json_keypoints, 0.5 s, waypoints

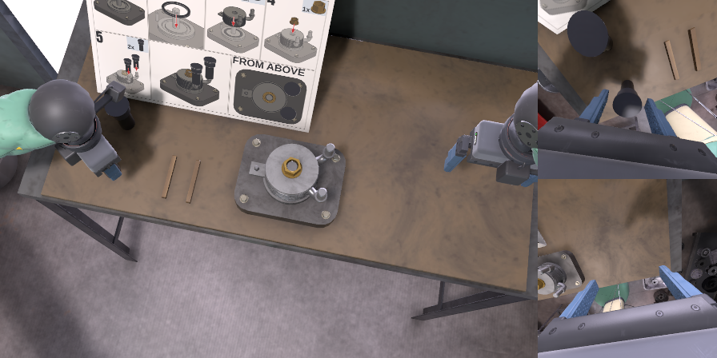R 575 -536 224, 0 0 -100, -22 -98 0, 106. L 650 85 88, 0 0 -100, -78 -63 0, 64. Camera 319 -196 1047, 29 -1 -96, -2 -100 1
{"right": {"points": [575.3, -536.0, 344.4, 588.7, -475.0, 224.1, 561.4, -597.9, 224.7]}, "left": {"points": [649.9, 84.7, 208.5, 617.9, 58.7, 88.3, 682.8, 111.2, 88.6]}}

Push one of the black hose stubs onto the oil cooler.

{"right": {"points": [575.2, -536.2, 344.4, 588.6, -475.2, 224.2, 561.2, -598.0, 224.6]}, "left": {"points": [649.1, 84.9, 193.3, 617.3, 58.9, 73.1, 682.2, 111.3, 73.5]}}
